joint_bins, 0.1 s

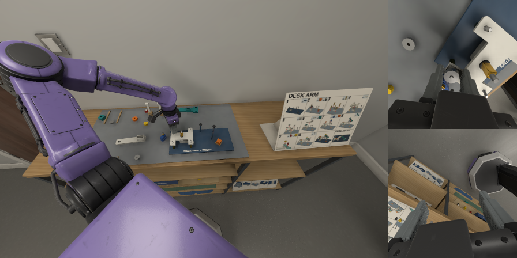R joints 161 72 45 116 69 131 -93, 391 -335 301, 0 0 -100, -99 10 0, 94. L joints 163 55 -3 122 -51 -65 18, 404 369 81, 0 0 -100, -49 -87 0, 33. Torso joints 705. Base. Head 34 52. Camera 113 42 615, 52 34 -78, 56 -83 0

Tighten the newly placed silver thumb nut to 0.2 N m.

128 128 128 128 128 128 128 255 127 118 124 128 136 138 163 90 128 128 128 128 128 128
